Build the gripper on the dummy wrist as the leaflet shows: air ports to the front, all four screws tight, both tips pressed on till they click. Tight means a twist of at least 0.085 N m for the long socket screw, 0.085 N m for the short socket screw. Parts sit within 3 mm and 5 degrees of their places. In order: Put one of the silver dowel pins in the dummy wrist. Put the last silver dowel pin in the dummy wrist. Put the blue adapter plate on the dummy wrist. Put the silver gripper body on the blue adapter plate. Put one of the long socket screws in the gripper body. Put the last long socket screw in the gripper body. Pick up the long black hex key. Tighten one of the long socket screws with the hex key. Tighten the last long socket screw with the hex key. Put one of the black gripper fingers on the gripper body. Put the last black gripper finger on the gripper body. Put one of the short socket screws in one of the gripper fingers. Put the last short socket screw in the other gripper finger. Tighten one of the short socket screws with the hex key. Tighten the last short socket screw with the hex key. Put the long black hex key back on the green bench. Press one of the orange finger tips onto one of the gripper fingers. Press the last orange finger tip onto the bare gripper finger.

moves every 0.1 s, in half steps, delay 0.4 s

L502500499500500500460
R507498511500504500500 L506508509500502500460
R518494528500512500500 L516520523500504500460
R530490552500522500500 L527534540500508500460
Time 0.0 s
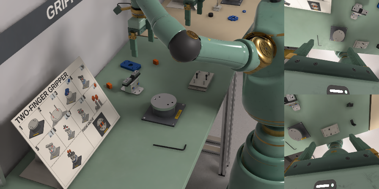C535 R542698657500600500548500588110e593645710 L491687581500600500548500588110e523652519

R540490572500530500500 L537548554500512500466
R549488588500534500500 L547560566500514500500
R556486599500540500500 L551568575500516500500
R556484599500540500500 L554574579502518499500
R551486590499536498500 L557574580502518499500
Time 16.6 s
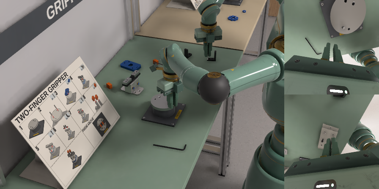C535 R558743657500600500599500516004e600674716 L516745570500600500579500561012e543680504

B514506527
B516508533
B519509539
B521510543
B522511547
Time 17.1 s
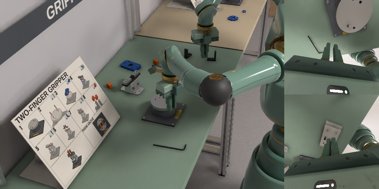C535 R553743654500600500598500520004e592674714 L514745565500600500577500564012e544680500

B524511549
B524511549
B524511549
B524511548
B522511545
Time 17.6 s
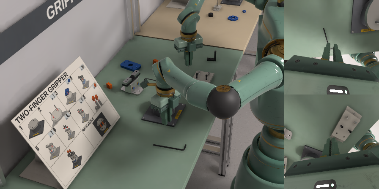C535 R534743638500600500594500534004e563674703 L508745544500600500566500575012e549680484

B520510542
B518508538
B516507532
B513506525
B509504518
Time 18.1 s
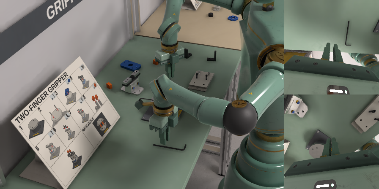C535 R514743615500600500586500551004e531673685 L506745518500600500551500586012e557680467

B506502512
hold
hold
hold
hold
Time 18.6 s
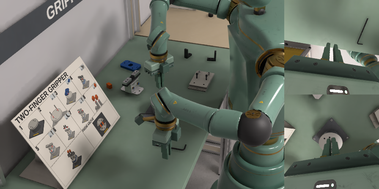C535 R504743599500600500580499560004e514673671 L507745503500600500541500591012e563680457

hold
R501510498502498501500
R502520494501498503500
R502520494
R501514498
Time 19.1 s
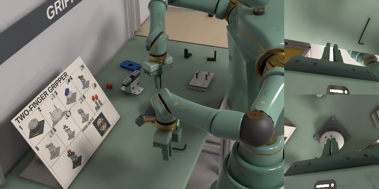C535 R504743598500600500579500561004e512674670 L508745502500600500541500591012e564680457

R500508500
hold
hold
hold
hold
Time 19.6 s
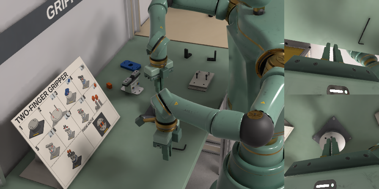C535 R504747598499600501579500561004e512676668 L508745502500600500541500591012e564680457

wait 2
R500502500
R499504502
R502504501
R502504501
R502504501
R500504500
R500504500
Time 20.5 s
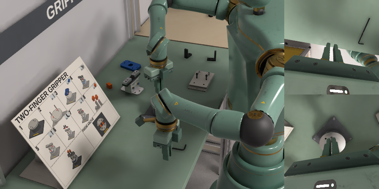C535 R504748598499600501579500561004e512676668 L508745502500600500541500591012e564680457

R502506501
R502510501
R502512501
R502510501
hold
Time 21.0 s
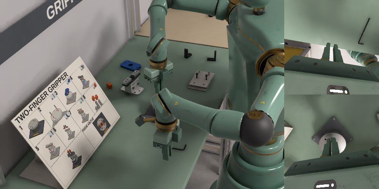C535 R503749598499600501579500561004e511677668 L508745502500600500541500591012e564680457

hold
R502500501
hold
R502500501500500500514
R502500501500500500507
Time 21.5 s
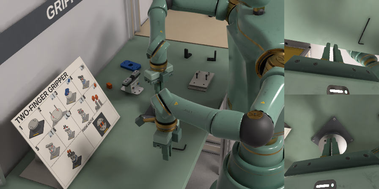C535 R503752598499600501579500561004e511678668 L508745502500600500541500591012e564680457

R502496501
R500478500
R499460504500498500500
R490458528500496500500
R480466559500496500500
R471480585501494498500
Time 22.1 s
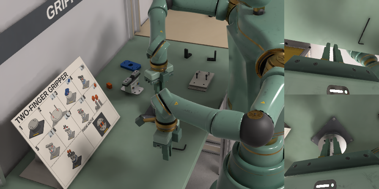C535 R504751598499600501579500561011e511678668 L508745502500600500541500591012e564680457

R462494603501490498540
R460500611500490500540
R460500611500490500540
R460500611500490500528
R460502611501490498500
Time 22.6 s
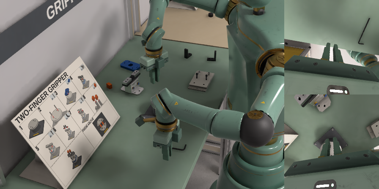C535 R498743612499600501576500565017e516673679 L508745502500600500541500591012e564680457

R460502611503490499500
R458502610502490501500
R457502612502492501500
R459502613502492501500
R460506609502490501500
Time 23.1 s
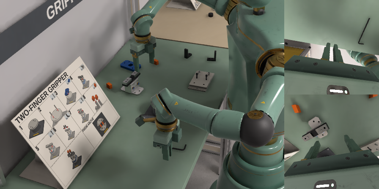C535 R487743642500600499569500572079e529673699 L508745502500600500541500591012e564680457

R460514603500490500500
R469536584500492500500
R477556562502496501500
R486560535504498501500
R495554515
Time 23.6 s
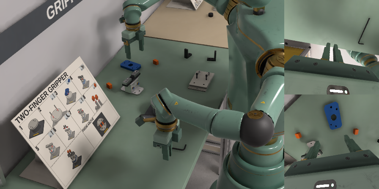C535 R475745672500600499562500578079e538675708 L508745502500600500541500591012e564680457

R499542504
R499528502
R500512500
hold
hold
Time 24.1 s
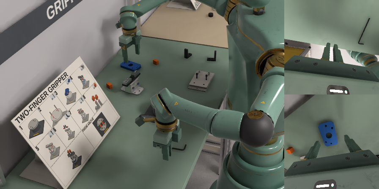C535 R471759684501600500560500580079e537681708 L508745502500600500541500591012e564680457

R500500500
hold
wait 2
R495514496500498500500
R488530492498496499500
R488532492
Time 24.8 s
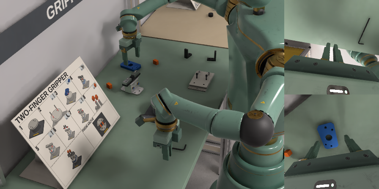C535 R471761684500600500560500580079e536683707 L508745502500600500541500591012e564680457

R494526498500498500500
R500514500
hold
hold
R500498500500500500460
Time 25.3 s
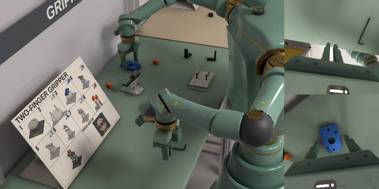C535 R469767683501600499558500581079e533685705 L508745502500600500541500591012e564680457

R500498500500500500460
R502500501500500500460
R502500501500500500490
R502500501500500500490
R502500501500500500490
hold
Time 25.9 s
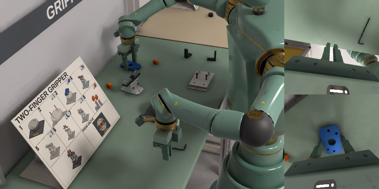C535 R468768683501600499558500582055e533686704 L508745502500600500541500591012e564680457

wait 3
R500478500
R501454498
R503430492
R509418480500498500500
R523428446500496500500e511462506
R537448411500494500500e499466496
R545466393500492500500
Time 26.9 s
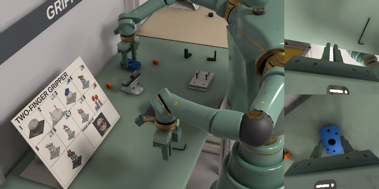C535 R469764683501600499558500582056e534684705 L508745502500600500541500591012e564680457

R548480385498492499500
R550488386498492499500
R550488386498490499500
R551488384498490499500
R549488384500492500500
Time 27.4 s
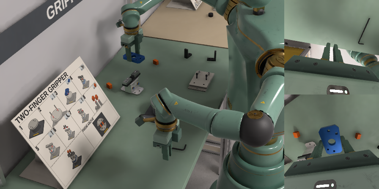C535 R476748666500600500554500584056e535675705 L508745502500600500541500591012e564680457

R548488385500492500500
R550488386498490499500
R550488386498490499500
R550488386498492499500
R545490395498492499500
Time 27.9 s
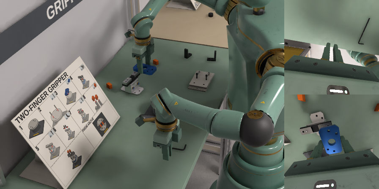C535 R489745635500600500547500588056e526673696 L508745502500600500541500591012e564680457

R541494406498492499500
R535500423498494499500
R527506440498496499500
R516512461
R508516482
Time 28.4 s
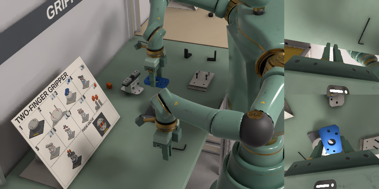C535 R502742605500600500540500592056e515671675 L508745502500600500541500591012e564680457

R505512493
hold
hold
hold
hold
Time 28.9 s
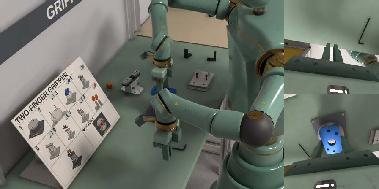C535 R508745591500600500537500593056e511673663 L508745502500600500541500591012e564680457

R500500500
R500504500
R501506498502498501500
R499506497
R498506499
R500506500499500502500
R502504501
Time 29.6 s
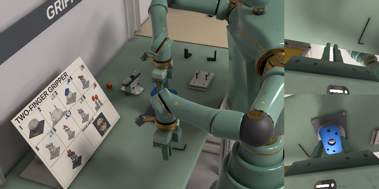C535 R508746591500600499537500593056e511674663 L508745502500600500541500591012e564680457

R502502501
R502502501
R500504500
R500504500
R502506501
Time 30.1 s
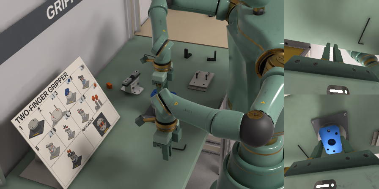C535 R507748591499600500536500593056e510675662 L508745502500600500541500591012e564680457

R502508501
R502508501
R500506500
R500506500
R502508501
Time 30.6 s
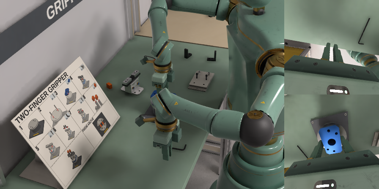C535 R507750591499600500536500593056e510676661 L508745502500600500541500591012e564680457

R502508501
R502506501
hold
hold
R500498500
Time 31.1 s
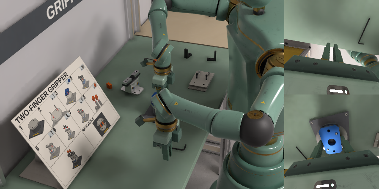C535 R507752591499600500536500593056e510677661 L508745502500600500541500591012e564680457

hold
hold
R502498501500500500500
R502500501500500500514
R502500501500500500512
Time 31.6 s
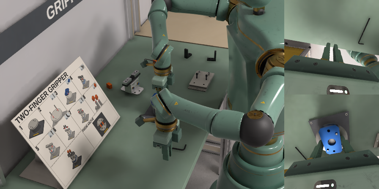C535 R507753591500600500536500593056e510678661 L508745502500600500541500591012e564680457

hold
hold
R500492500
R500474500
R493460508500510500500
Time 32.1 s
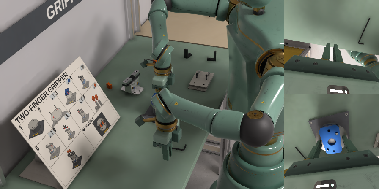C535 R508753591500600500536500593068e510678661 L508745502500600500541500591012e564680457

R479462531500534500500
R461474552500558500488
R449488567500574500500
R445494574500584500500
R444498576502588501500
R442500575502586501500
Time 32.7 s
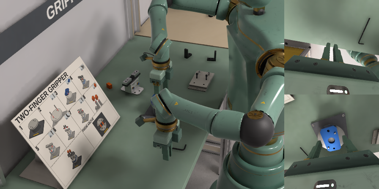C535 R505746594500600500547500588068e511674665 L508745502500600500541500591012e564680457

R442500575502586501500
R445498574501584503500
R449498567501576503500
R457498557500564500500
R465498547500552500500
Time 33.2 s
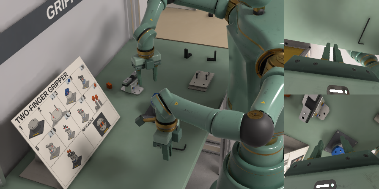C535 R490745613500600500595500530056e516676680 L508745502500600500541500591012e564680457

R472500537501542503500
R481500525501530503500
R490498516502516501500
R495498507500506500500
R499498502500502500500
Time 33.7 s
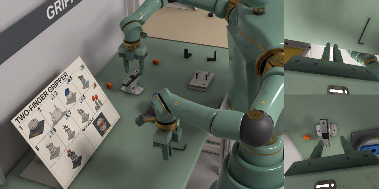C535 R477744630501600500593500463056e520678688 L508745502500600500541500591012e564680457

hold
hold
hold
R500500500
hold
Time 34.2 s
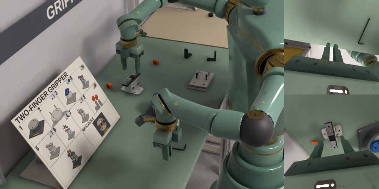C535 R474744634500600501586500449056e521679689 L508745502500600500541500591012e564680457

R499512497
R498526495497498501500
R498536495
R499540497
R500540500
R500538500
R502532501
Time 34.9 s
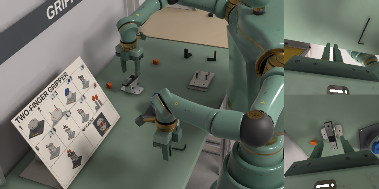C535 R473748633500600500587500450056e520680689 L508745502500600500541500591012e564680457

R502524501
R502514501
hold
hold
R500498500500498500460
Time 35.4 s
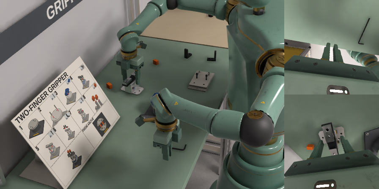C535 R473758633500600500587500450056e519686688 L508745502500600500541500591012e564680457

R500498500500498500460
R502498501500500500462
hold
hold
hold
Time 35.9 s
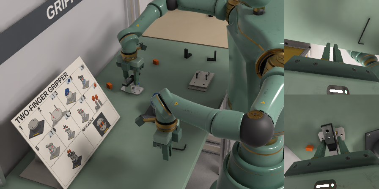C535 R473760633500600500587500451033e519687687 L508745502500600500541500591012e564680457

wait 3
R503496499
hold
hold
R500476500
R501454498
R504430495
R511416487
R532420462500496500500
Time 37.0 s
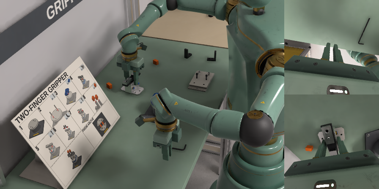C535 R473760633500600500587500451033e519687688 L508745502500600500541500591012e564680457

R554438434500494500500
R569458416500492500500
R574472409500490500500
R574478409500492500500
R573482411500492500500
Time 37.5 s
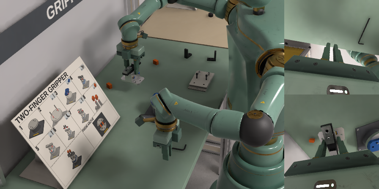C535 R476743629500600500588500452033e520678688 L508745502500600500541500591012e564680457

R569484418500492500500
R561488428498494499500
R548494440498494499500
R539504454
R524510472500498500500
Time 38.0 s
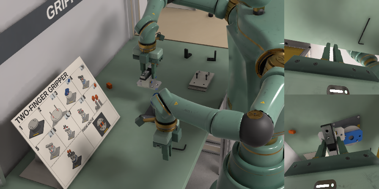C535 R495735606499600501591501459033e515674676 L508745502500600500541500591012e564680457

R513512487500498500500
R506508496
hold
hold
hold
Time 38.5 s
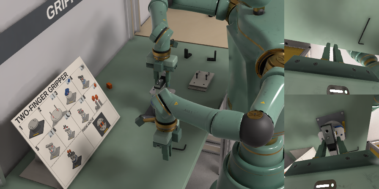C535 R507736591499600500593501463033e511675664 L508745502500600500541500591012e564680457

hold
R500498500
R500504500
R501506503499500497500
R501504503
R502502501500500500500
R503502499
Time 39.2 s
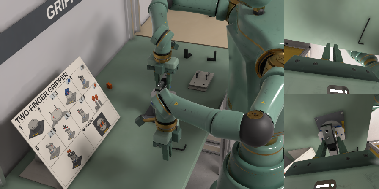C535 R508737591499600500593501463033e510676663 L508745502500600500541500591012e564680457

R503500499
R500500500
R499502502
R502504501
R502506501
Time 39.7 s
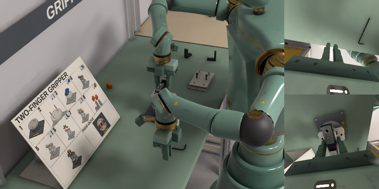C535 R508740591500600500593500463033e510677664 L508745502500600500541500591012e564680457

hold
hold
R502500501500500500514
R502500501500500500512
hold
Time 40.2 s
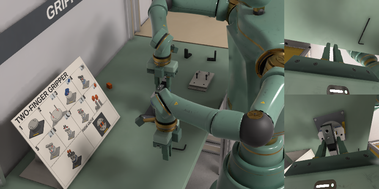C535 R508741591500600500593500463033e510678664 L508745502500600500541500591012e564680457

hold
R500494500
R500476500
R501452503
R502428505500498500500
R501426522500492500500
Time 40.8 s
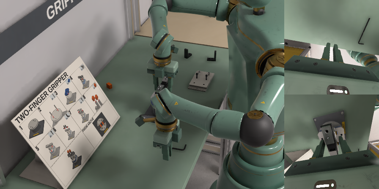C535 R508741591500600500593500463045e510678664 L508745502500600500541500591012e564680457

R499462565500480500500
R498500605500470500480
R499518620500464500500
R501524621501464498500
R499524618501464498500
